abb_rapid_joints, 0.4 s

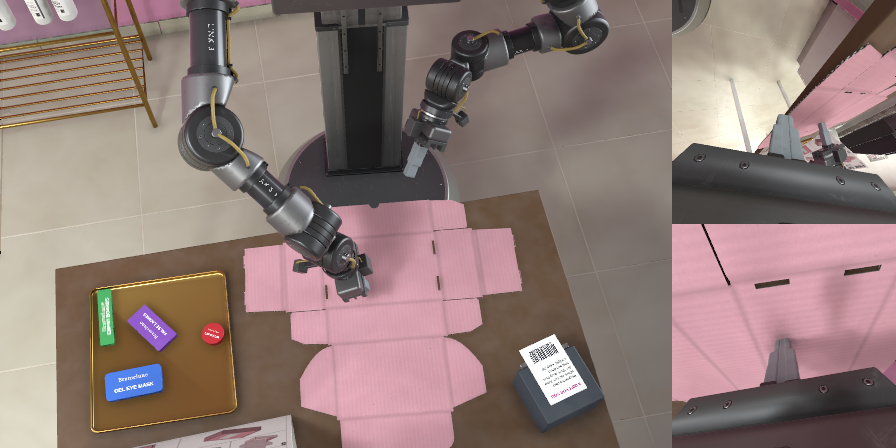R joints 69 8 -109 62 -47 3 49, 541 -40 818, -3 30 -95, -99 -11 -1, 0. L joints -1 33 -79 122 42 -48 -39, 292 78 839, 58 -40 -71, 81 30 50, 0. Torso joints 867. Base. Camera 1203 -71 2391, -46 -1 -89, 6 100 -4
T_ROB_R: MoveAbsJ [69.0,8.1,-109.4,62.5,-47.2,2.9,48.7], vmax, fine, tool0;
T_ROB_R: g_MoveTo 0.0;
T_ROB_L: MoveAbsJ [-0.8,32.7,-79.1,121.6,41.7,-48.2,-38.5], vmax, fine, tool0;
T_ROB_L: g_MoveTo 0.0;
Set_torso [866.7];
Set_base [0.0,0.0,0.0];

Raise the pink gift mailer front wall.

T_ROB_R: MoveAbsJ [68.2,10.6,-108.6,68.6,-47.3,-0.7,50.6], vmax, fine, tool0;
T_ROB_R: g_MoveTo 1.2;
T_ROB_L: MoveAbsJ [-0.8,32.8,-79.1,121.6,41.6,-48.2,-38.4], vmax, fine, tool0;
T_ROB_L: g_MoveTo 0.3;
